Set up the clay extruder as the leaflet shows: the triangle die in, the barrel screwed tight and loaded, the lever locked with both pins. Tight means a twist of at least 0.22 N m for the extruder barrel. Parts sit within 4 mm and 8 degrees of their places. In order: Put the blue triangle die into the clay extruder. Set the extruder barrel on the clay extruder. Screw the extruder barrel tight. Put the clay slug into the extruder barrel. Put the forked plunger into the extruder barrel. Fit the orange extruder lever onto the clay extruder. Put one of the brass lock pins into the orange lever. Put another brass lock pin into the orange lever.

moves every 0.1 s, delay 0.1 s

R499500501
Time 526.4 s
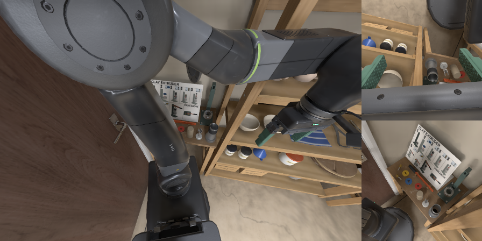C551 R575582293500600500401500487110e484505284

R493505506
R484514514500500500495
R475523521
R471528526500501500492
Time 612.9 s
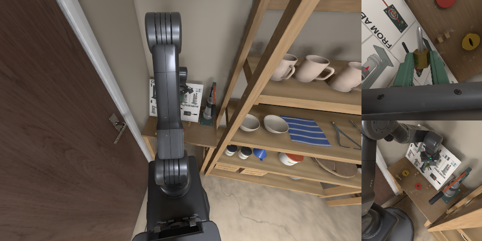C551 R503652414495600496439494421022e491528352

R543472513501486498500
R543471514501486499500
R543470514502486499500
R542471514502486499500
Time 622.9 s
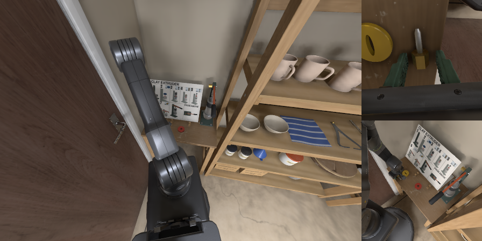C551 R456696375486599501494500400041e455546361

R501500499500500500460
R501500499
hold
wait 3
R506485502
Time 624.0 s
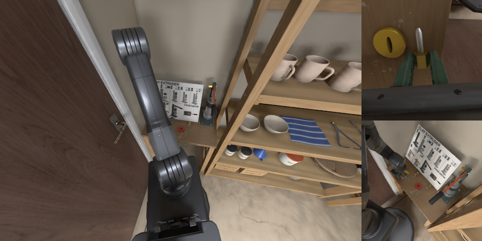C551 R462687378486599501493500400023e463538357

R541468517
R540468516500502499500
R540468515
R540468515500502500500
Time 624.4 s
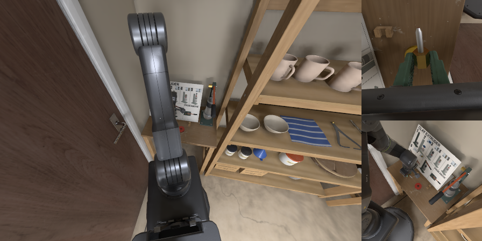C551 R481671386486599501490500401023e479528351

R540468515500502500500
R540468516
R539468517501502499500
R539467516
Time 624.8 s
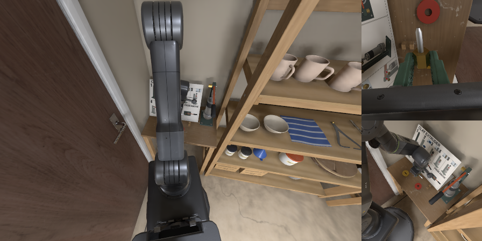C551 R499658393486599502488500401023e491522344

R540466515500502500500
R540466515
R540468516500502500500
R539468517
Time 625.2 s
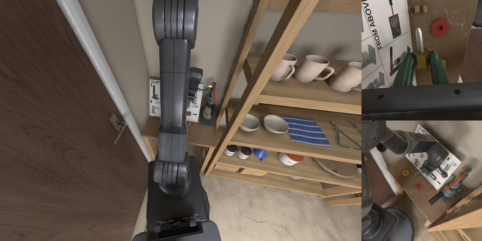C551 R516643400486599502485500401023e499519338

R538469517500502499500
R537470515
R534473513500502500500
R526479510
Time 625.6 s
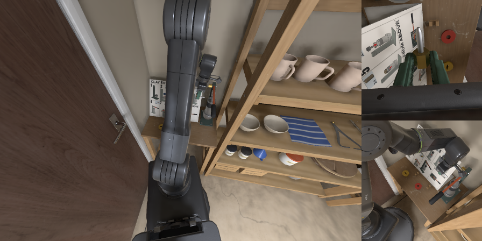C551 R531632406486599502483500402023e505519337

R517485507
R508492503
R502497500
hold
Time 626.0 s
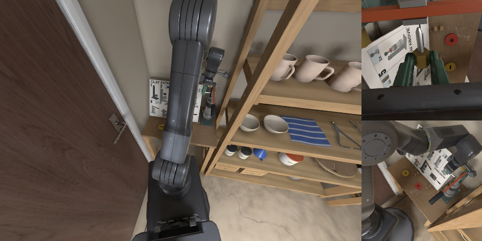C551 R539625409486599502481500402023e509519338

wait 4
R498499498
hold
hold
hold
R501498499
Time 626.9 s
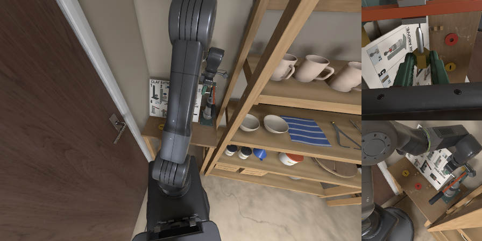C551 R539625409486599503481500402023e509519338

R503498500
R505498500
R505498500
R505499499
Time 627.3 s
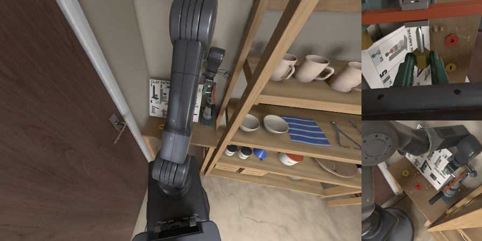C551 R540625410486599503481500402023e509520338

R505499498
R505499497
R504499497
R505499498
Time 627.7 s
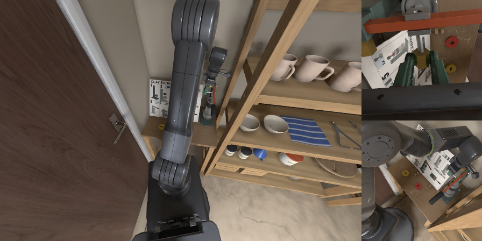C551 R543625409486599503481500402023e510520338

R505498498
R505498498
R505498498
R505498498
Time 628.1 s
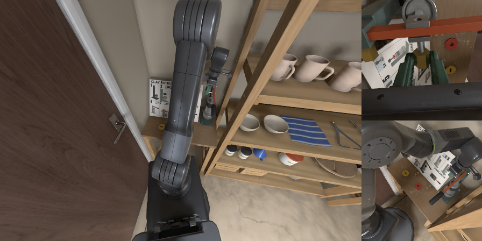C551 R545625409486599502481500402023e511520338

R505498497
R505499497
R504499497
R504499498
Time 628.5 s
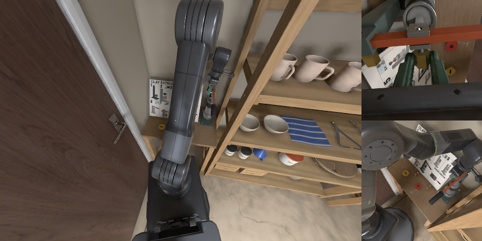C551 R548625408486599503481500402023e513521338

R505499498
R504499498
hold
hold
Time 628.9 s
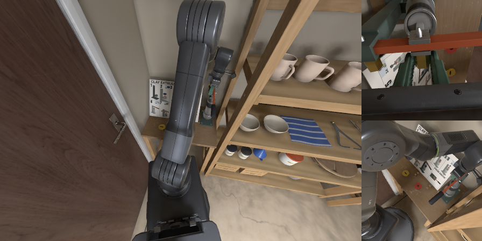C551 R550625408486599503481500402023e514521338

hold
R499499498500500500515
R499499498500500500513
hold
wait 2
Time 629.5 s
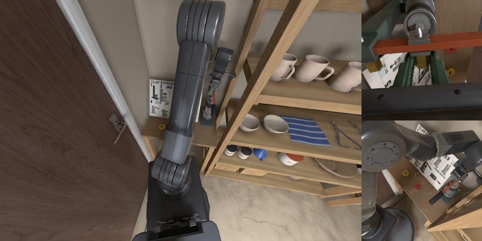C551 R550625408486599503481500402026e514521338

hold
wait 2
R487499502
R473498503500500500514
R462493502
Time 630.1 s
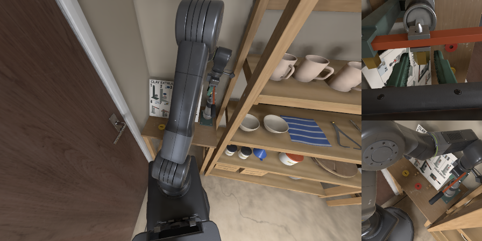C551 R546625409486599502481500402036e512521338

R457487499501500499522
R455485496
R456485495500500500511
R461487496
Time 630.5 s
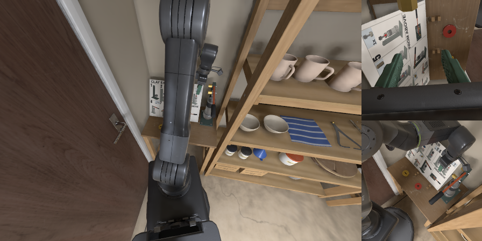C551 R531621409487599503481501402058e504517333

R466489495500500501503
R473491496
R481493497
R490496498
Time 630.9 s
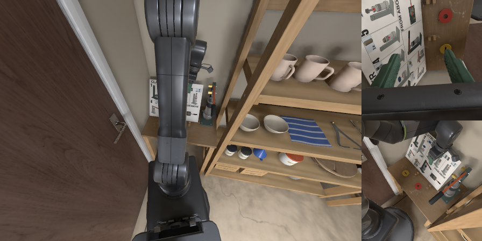C551 R515616408487599503481501402066e498514328

hold
hold
hold
hold
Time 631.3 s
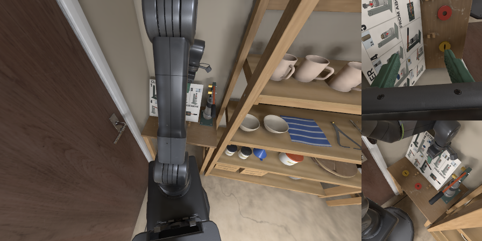C551 R513615407486599503481500402066e497513327

hold
hold
hold
hold
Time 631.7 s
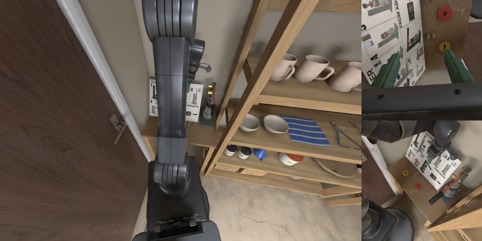C551 R513615407486599503481500402066e497513327

hold
hold
hold
hold
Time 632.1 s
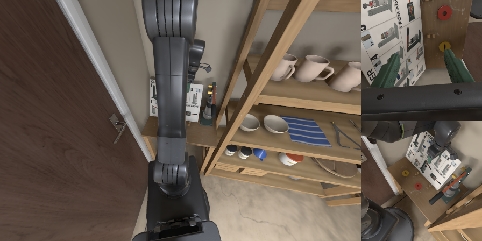C551 R513615407486599503481500402066e497513327

done
